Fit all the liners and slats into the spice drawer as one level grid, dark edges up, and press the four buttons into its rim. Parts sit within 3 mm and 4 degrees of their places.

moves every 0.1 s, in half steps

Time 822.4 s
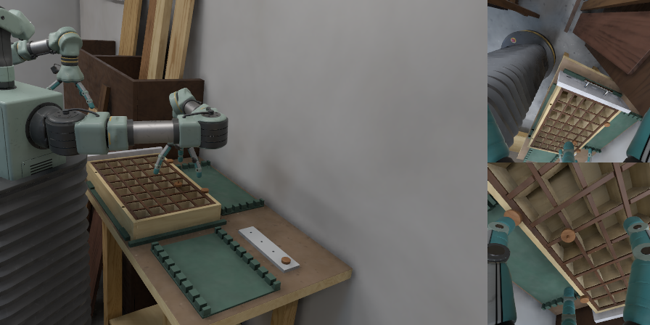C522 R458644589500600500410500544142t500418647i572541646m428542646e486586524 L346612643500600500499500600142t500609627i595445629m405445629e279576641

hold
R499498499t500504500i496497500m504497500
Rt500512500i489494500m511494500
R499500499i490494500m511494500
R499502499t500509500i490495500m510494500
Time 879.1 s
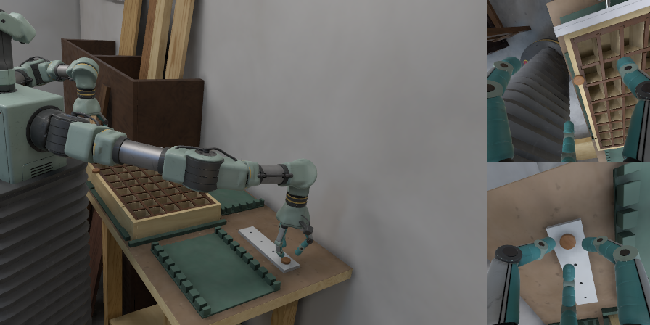C522 R550665510500600500402500519042t500471647i525514647m475514646e485598482 L371631610500600500566500575137t500576647i566462647m434462647e311585644

L431474547500468500500i501499500
L427478548500468500500t500501500
L424476548500468500500e412496497
L422474547500468500500
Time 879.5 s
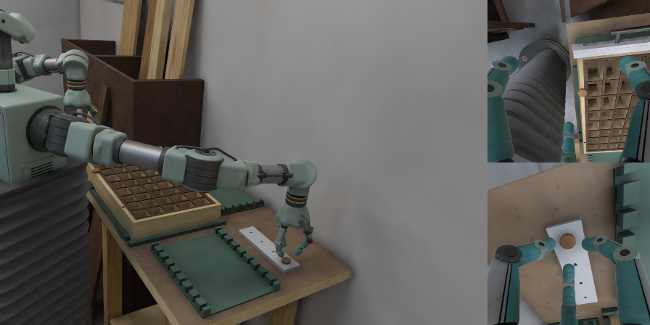C522 R550665510500600500402500519042t500471647i525514647m475514646e485598483 L360627618500600500551500586140t500579646i568461647m433462646e296583644

L424474545500468500500
L425474547501468501500
L425474547500468500500
L429476545500470500500
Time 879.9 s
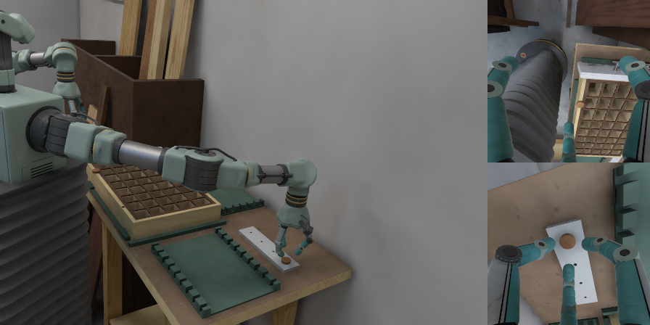C522 R550665510500600500402500519042t500471647i525514647m475514646e485598483 L349623625500600500536500593140t500578647i568461647m433462646e281581642

L435478543500474500500
L449482531501480501500
L463486523501484501500
L479492510
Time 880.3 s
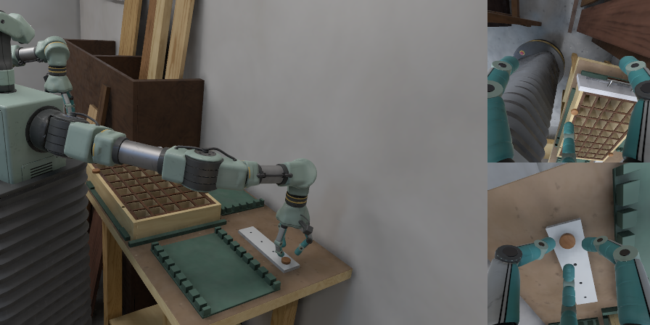C522 R550665510500600500402500519042t500471647i525514647m475514646e485598483 L338620633500600500520500598140t500578647i568461647m433462646e271580639

hold
L494498500
L497498500
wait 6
L499500499
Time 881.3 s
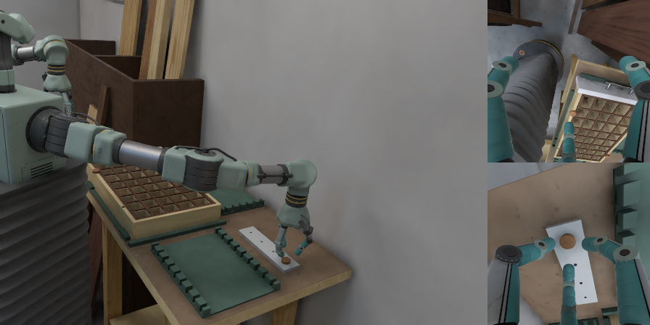C522 R550665510500600500402500519042t500471647i525514647m475514646e485598483 L337619633500600501519499598140t500578647i568461647m433462646e270580639

hold
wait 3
R497498500
R497500500
R497502500
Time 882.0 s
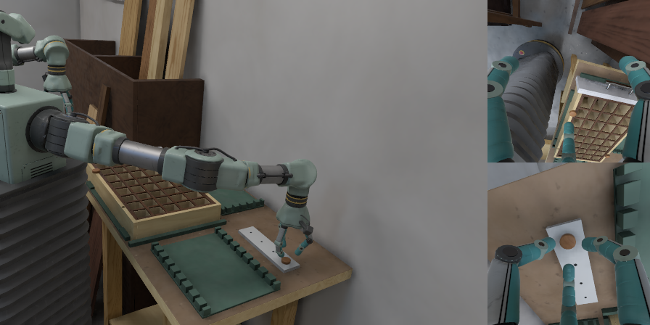C522 R550665510500600500402500519042t500471647i525514647m475514646e485599483 L337619633500600501519499598140t500578647i568461647m433462646e270580639

R497506500
R497508500
R497510500
R496510499
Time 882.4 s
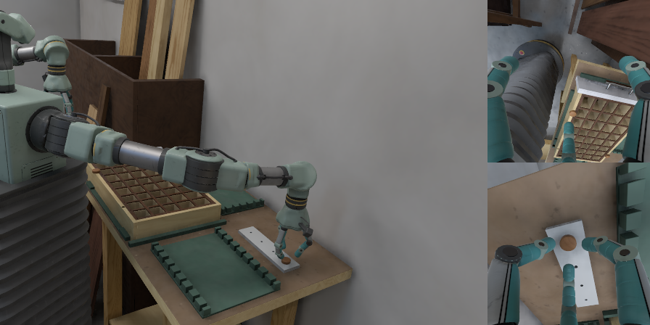C522 R550667510500600500402500518042t500471647i525514647m475514646e485599483 L337619633500600501519499598140t500578647i568461647m433462646e270580639

R496510499
R496510499
R499512499
R499512499
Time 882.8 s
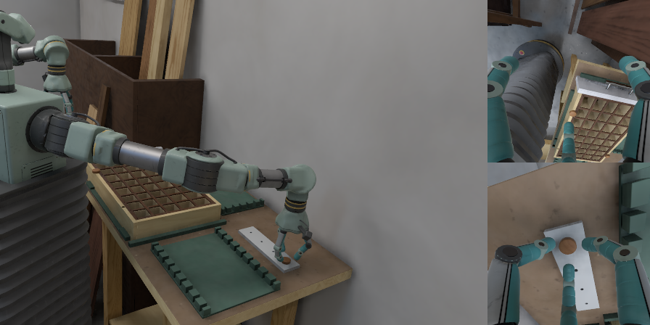C522 R550669510500600500402500519042t500471647i525514647m475514646e485600484 L337619633500600501519499598140t500578647i568461647m433462646e270580639

R499510499
R496510501
R496508501
R496508501
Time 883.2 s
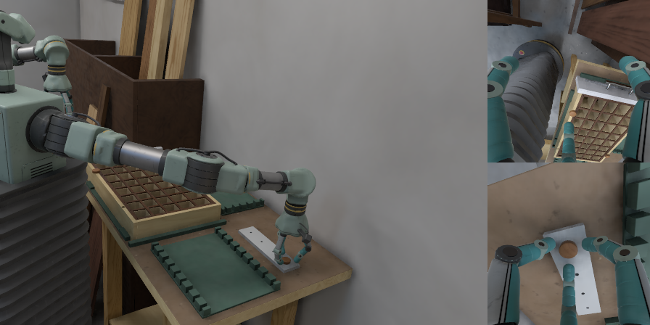C522 R550672510500600500402500519042t500471647i525514647m475514646e485601485 L337619633500600501519499598140t500578647i568461647m433462646e270580639

R497506500
R497504500
R499502499
R497500497
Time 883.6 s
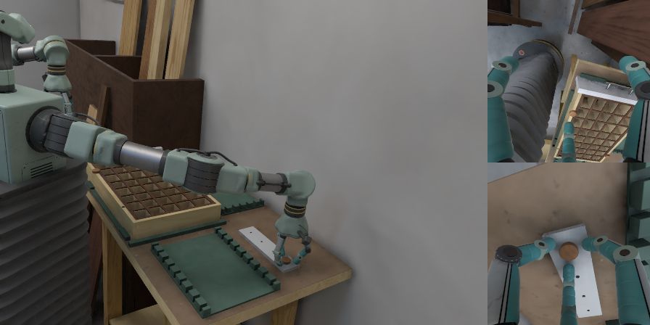C522 R550673510500600500402500519041t500471647i525514647m475514646e485601485 L337619633500600501519499598140t500578647i568461647m433462646e270580639

hold
R497496500
Ri501500500
hold
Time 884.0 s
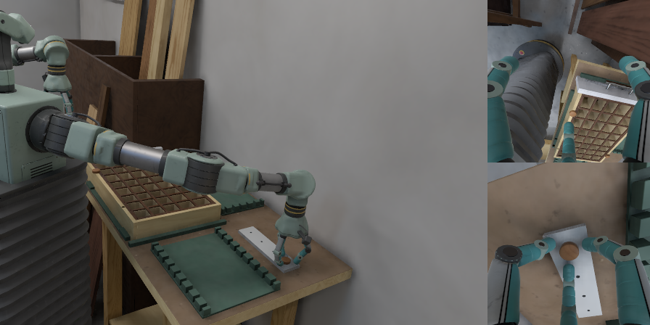C522 R551673510500600500402500518041t500471647i525514647m475514646e485602485 L338619633500600501519499598140t500578647i568461647m433462646e270580639

hold
R496496499
hold
Rt500505500i496498500m504498500
Rt500506500
Rt500506500i496498500m504498500
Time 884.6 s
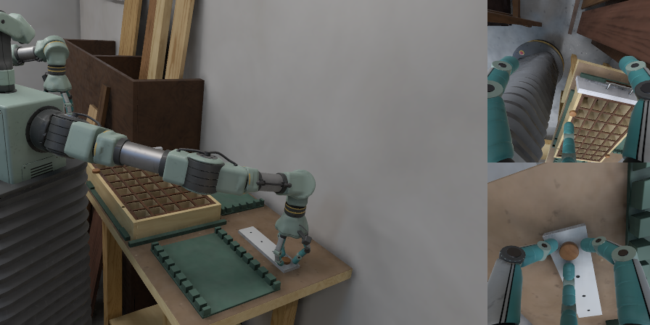C522 R551673510500600500402500519034t500476647i523513647m478513646e485601485 L337619633500600501519499598140t500578647i568461647m433462646e270580639

Rt500506500i496498500m504498500
Rt500506500i496498500m504498500
Rt500506500i496498500m504498500
Rt500503500i496497500m504497500
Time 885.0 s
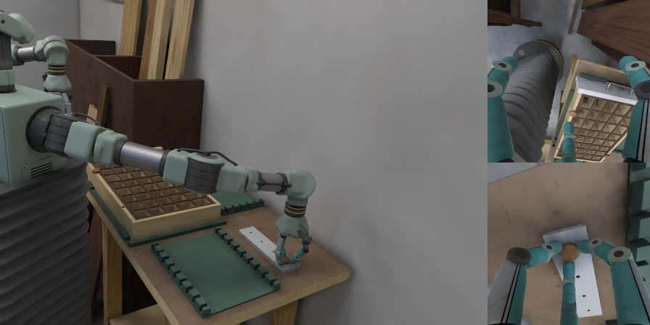C522 R551673510500600500402500519025t500481648i519511647m482511647e485601485 L337619633500600501519499598140t500578647i568461647m433462646e270580639

Rt500500499i500499500m501499500
Rt500506497i495497497m505497497
Rt500510496i489494495m510494495
Rt500513495i486492493m513492493
Rt500512495
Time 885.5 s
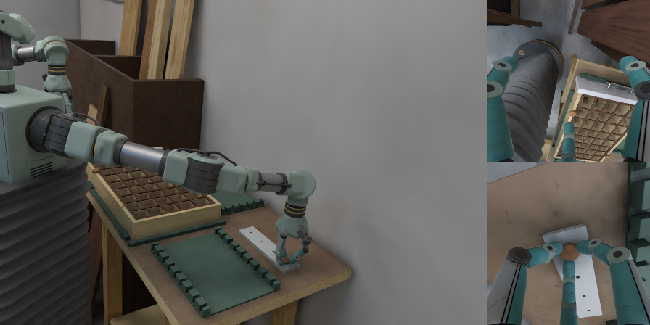C522 R551673510500600500402500519023t500482647i518511646m483510646e485601485 L338619633500600501519499598140t500578647i568461647m433462646e270580639

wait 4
R496494499
R496492499
R499488499
R499486499
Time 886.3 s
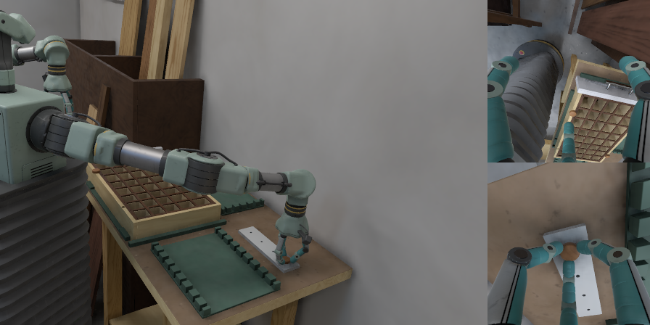C522 R551672510500600500402500519023t500482647i518511646m483510646e485601485 L338619633500600501519499598140t500578647i568461647m433462646e270580639

R497484500
R497484500
R496484499
R496486499
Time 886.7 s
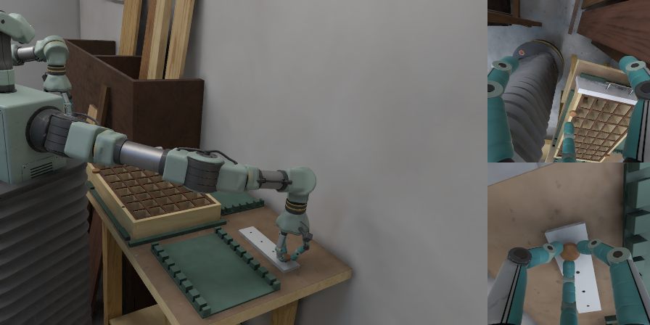C522 R551670510500600500402500519023t500482647i518511646m483510646e485601485 L337619633500600501519499598140t500578647i568461647m433462646e270580639

R496486499
R496484501
R496484501i488491493m513493494
R496486499
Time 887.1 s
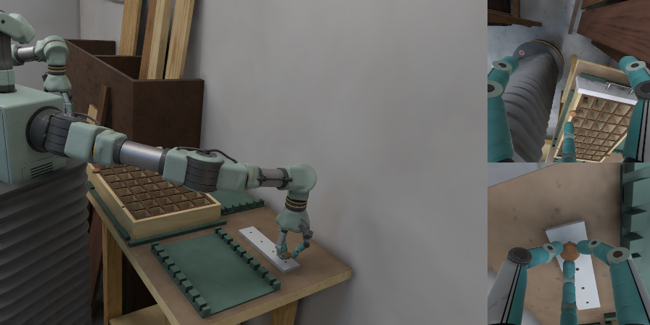C522 R551668510500600500402500519023t500482647i518511646m483510646e485600484 L337619633500600501519499598140t500578647i568461647m433462646e270580639

R496488499
hold
R496492499
hold
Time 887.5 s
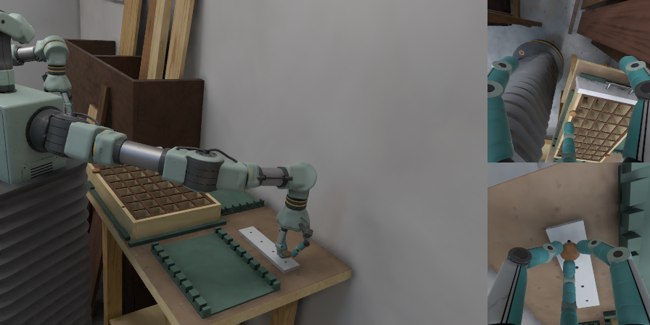C522 R550667510500600500402500518023t500482647i518510646m484510646e485599484 L337619633500600501519499598140t500578647i568461647m433462646e270580639

hold
hold
R497488500
R497476500
R494462500
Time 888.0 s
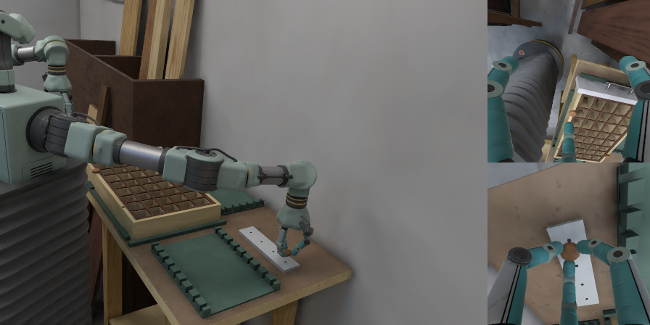C522 R551665510500600500402500519023t500482647i518510646m484510646e485599484 L338619633500600501519499598140t500578647i568461647m433462646e270580639

R489450500500498500500
R473448501500494500500
R458450506500490500500
R441458509500486500500
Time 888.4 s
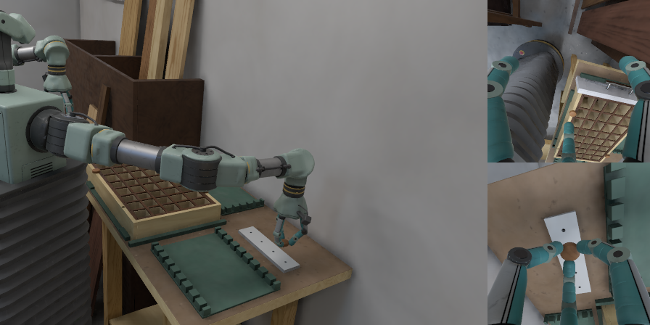C522 R546657511500600500401500515022t500482647i518510646m484510646e484596479 L337619633500600501519499598140t500578647i568461647m433462646e270580639

R434466510500484500500
R429472511500482500500
R429474511500482500500
R429476511500482500500
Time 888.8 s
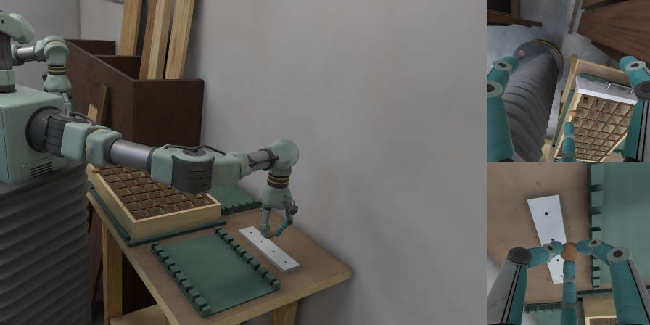C522 R535653513501600500400501505022t500482647i518510646m484510646e481593469 L337619633500600501519499598140t500578647i568461647m433462646e270580639

R429476511501482501500
R432478511501482501500
R432478511501482501500
R432478511500482500500
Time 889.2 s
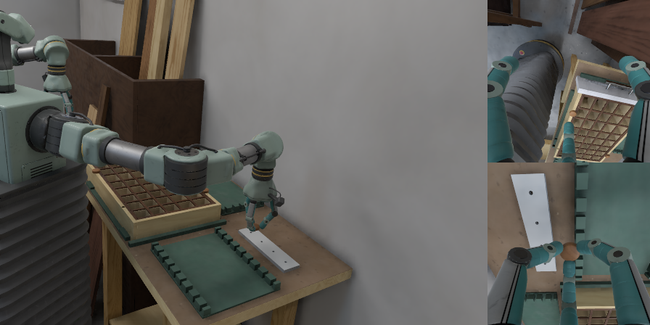C522 R524650515500600500400500494022t500482647i518510646m484510646e477591463 L337619633500600501519499598140t500578647i568461647m433462646e270580639

R431478510500484500500
R429482511500484500500
R428488513500484503500
R426492511500484503500
